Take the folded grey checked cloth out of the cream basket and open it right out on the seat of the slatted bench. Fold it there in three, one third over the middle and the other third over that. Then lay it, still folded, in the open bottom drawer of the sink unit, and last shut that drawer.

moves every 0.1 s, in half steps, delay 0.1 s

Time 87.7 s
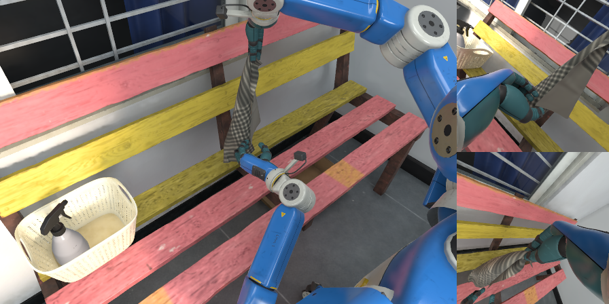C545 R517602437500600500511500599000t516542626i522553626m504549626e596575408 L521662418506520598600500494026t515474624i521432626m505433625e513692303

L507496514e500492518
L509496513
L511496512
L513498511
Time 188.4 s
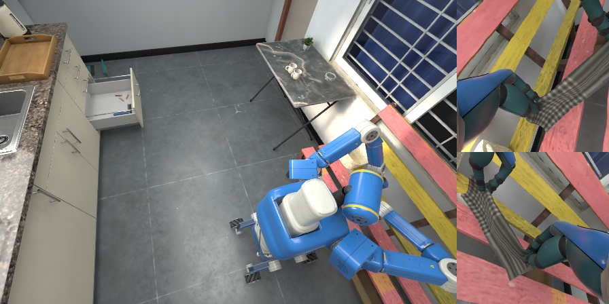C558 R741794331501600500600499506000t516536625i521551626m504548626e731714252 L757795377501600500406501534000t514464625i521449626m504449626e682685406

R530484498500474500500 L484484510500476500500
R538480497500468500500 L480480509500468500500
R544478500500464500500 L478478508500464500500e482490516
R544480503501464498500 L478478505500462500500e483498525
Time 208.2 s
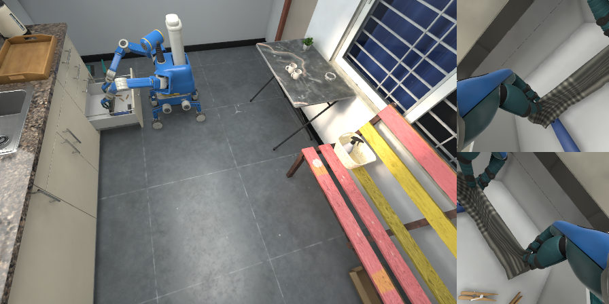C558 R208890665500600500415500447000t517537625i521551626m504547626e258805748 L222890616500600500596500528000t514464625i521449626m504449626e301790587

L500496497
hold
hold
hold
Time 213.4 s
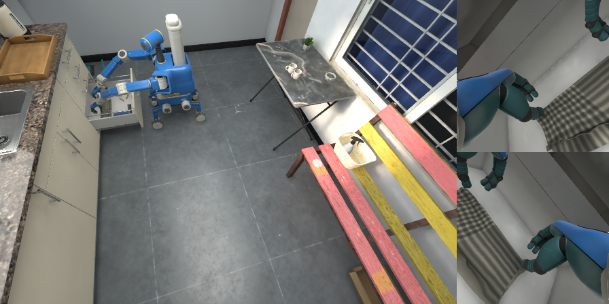C558 R183899658497600499416497447026t515526624i521568626m504567625e256820727 L197899609497600499596503528026t515474625i521433625m504433625e292811598

R564458516501500496500 L564460516503500497500e520430472
R564456516501500496500 L564458516503500497500e522434476
R566456517 L566456517501500496500
R566458517503500497500 L566458517
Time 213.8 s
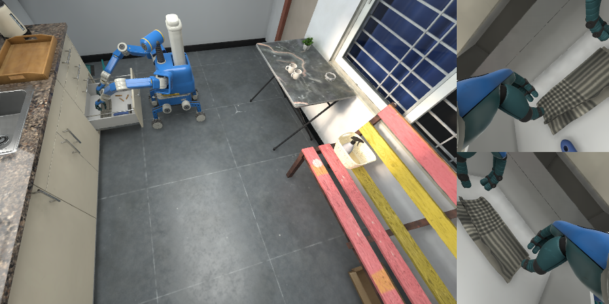C558 R195892661499600499415498447026t515526624i521568626m504567625e256808738 L209892612498600500596502528026t515474625i521433625m504433625e296795592

R560460515 L560462515
R536474509e506476518 L538474510
hold
L503498500500500497500
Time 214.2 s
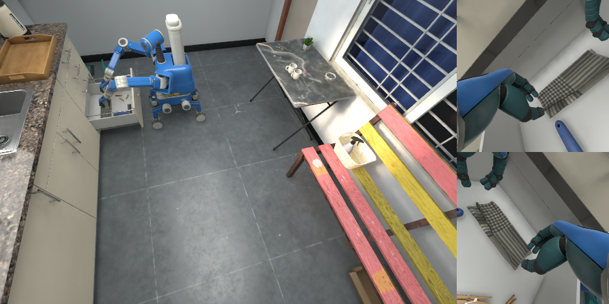C558 R206885664500600500415500447026t515526624i521568626m504567625e258801747 L220884616499600500596501528026t515474625i521433625m504433625e301786587

hold
hold
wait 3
R501496498
hold
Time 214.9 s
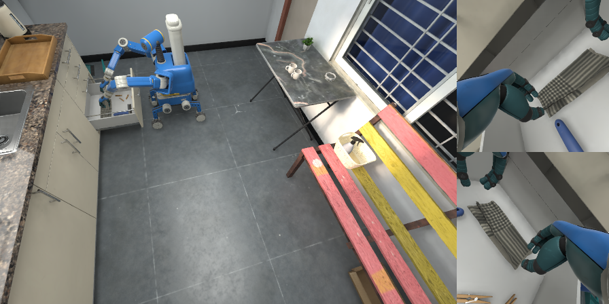C558 R206885664500600500415500447026t515526624i521568626m504567625e258801746 L220885615500600500596500528026t515474625i521433625m504433625e301786588

hold
hold
R484520487500502500500 L481522495
R469544475501506498500 L461546491501500498500
R464560468501506498500 L452560489e470560527
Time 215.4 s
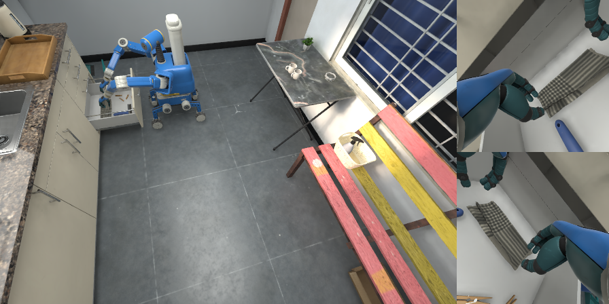C558 R205886663500600500415500447026t515526624i521568626m504567625e258802745 L219886615500600500596500528026t515474625i521433625m504433625e300787588

R464556468500506500500 L453554488e472562529
R466554472500506500500 L455550489500500500500e476566527
R469554475500506500500 L459554490e481572523
R477548481500504500500 L472548493e484560523
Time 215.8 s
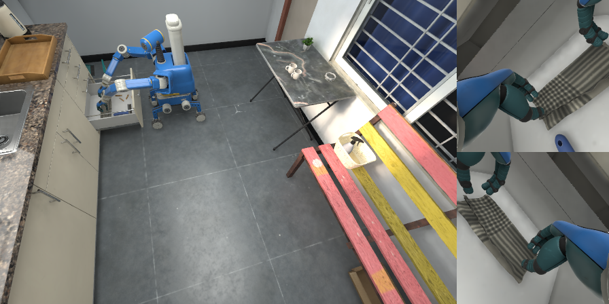C558 R197899657502600501413502451026t515526624i521568626m504567625e256812733 L209899613502600501596498528026t515474625i521433625m504433625e295800593

R486540491 L484540495
R493530497 L491530498
R497528500 L497528500
R498520499 L500522500
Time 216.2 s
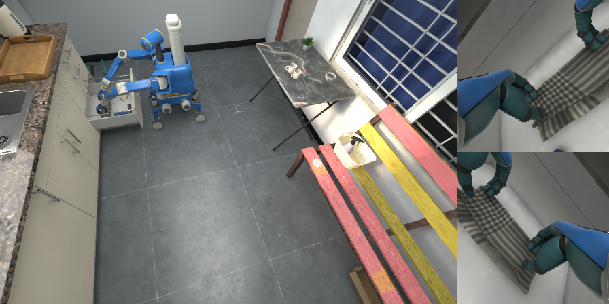C558 R194907654502600501412503453026t515526624i521568626m504567625e256820726 L205907611502600501596498528026t515474625i521433625m504433625e292811597

R500514500 L500514500
R501506498
L500500500
hold
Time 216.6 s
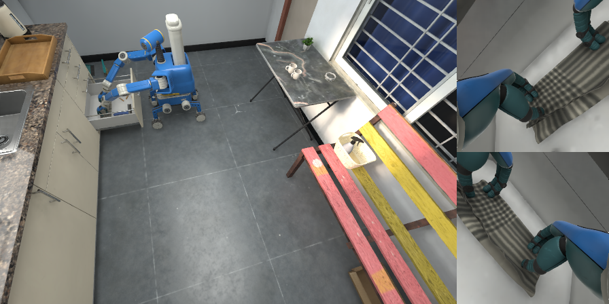C558 R194912654502600501412502452026t515526624i521568626m504567625e257823725 L205912611502600501596498528026t515474625i521433625m504433625e292814598

hold
Rt500494500i500505500m500506500 Lt500505500i500495500m500495500
Rt500483500i500517500m500518500 Lt500517500i500483500m500483500
Rt500472500i500528500m500527500 L503496500t500528500i500472500m500476501
Rt500476500i500523500m500522500 Lt500525500i500476500m500478501
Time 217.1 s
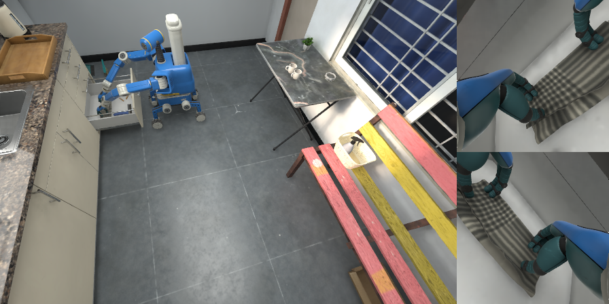C558 R194912654502600501412502452032t515523624i521571626m504571626e257823725 L204912611502600501596498528031t515476625i521430625m504430625e292814598

Ri500513499m500513499 Lm500485499
hold
hold
hold
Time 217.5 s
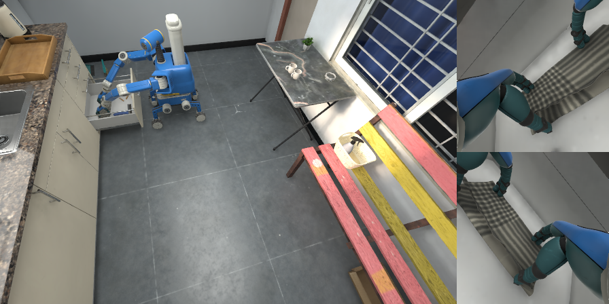C558 R193912654502600501412502452085t515496625i521597625m504596625e257823725 L205912611502600501596498528085t515504625i521403626m504404625e292814597

R503498500 L503498500
hold
L504498501
R502496501
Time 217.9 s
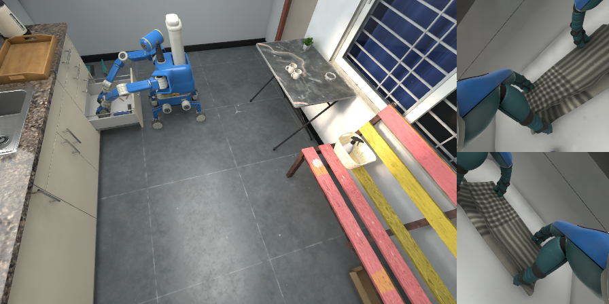C558 R194912654502600501412502452086t515496624i521597625m504597625e257823725 L205912611502600501596498528086t515504625i521403626m504403625e292814597

R503496503
L503496500
R503498500
hold
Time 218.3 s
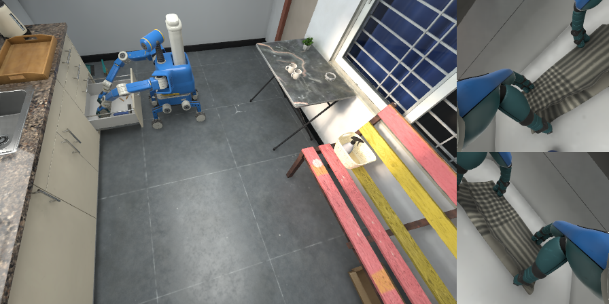C558 R194912654502600501412502453086t515496624i521597625m504597625e257823726 L205912611501600501596498528086t515504625i521403626m504403625e292814597

L504498501
hold
R503496500
hold
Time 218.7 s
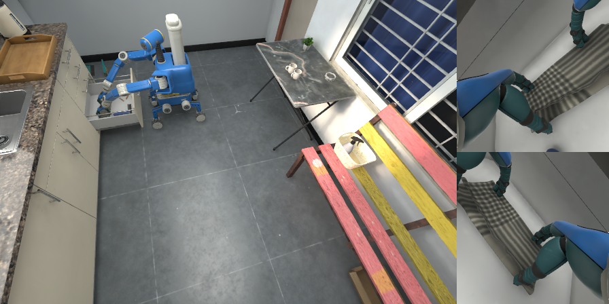C558 R194912654502600501412502453086t515496624i521597625m504597625e257823725 L206912611502600501596498528086t515504625i521403626m504403625e292813597

R502496501 L503498500
R502498501 L504498501
hold
R503498500
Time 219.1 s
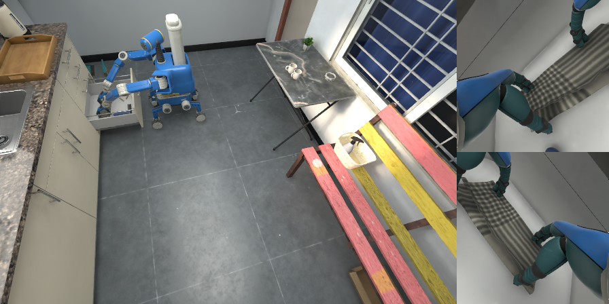C558 R194912654502600501412502453086t515496624i521597625m504597625e257823726 L206912612502600501596498528086t515504625i521403626m504403625e292813597

L503496500
hold
R502496501
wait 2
R500478500 L502478501
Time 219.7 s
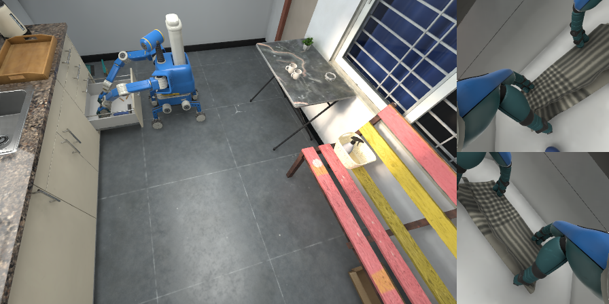C558 R195912654502600501412502452086t515496624i521597625m504597625e257823726 L206912611502600501596498528086t515504625i521403626m504403625e292813597

R502460501 L502460501
R502448501e497464510 L503448500
R507450503 L507450501e506460492
R519446508 L520448504e509450489
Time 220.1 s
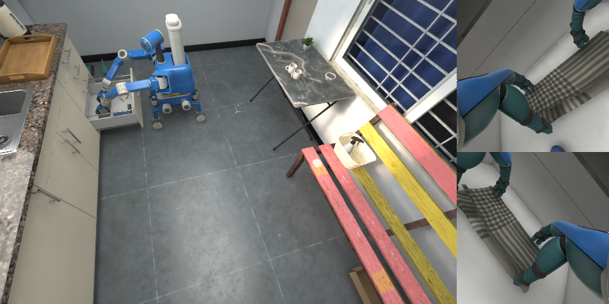C558 R195907654502600501412502452086t515496624i521597625m504597625e256819728 L206907611501600501596499528086t515504625i521403626m504403625e293808595

R530440514499500502500 L534440509e514442483
R537438517 L542438511e520438478
R542442521499500502500 L547440512499502502500e522440479
R544442523 L547442512e524444481
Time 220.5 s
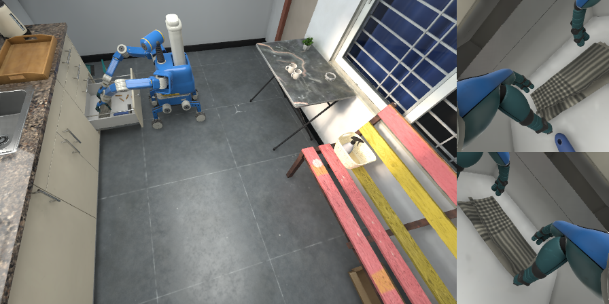C558 R199896656501600500412501452086t515496624i521597625m504597625e256809735 L211896613501600501596499528086t515504625i521403626m504403625e296796592

R540444520500500503500 L544444510e524448483
R526462513 L528462507
R511486506
hold
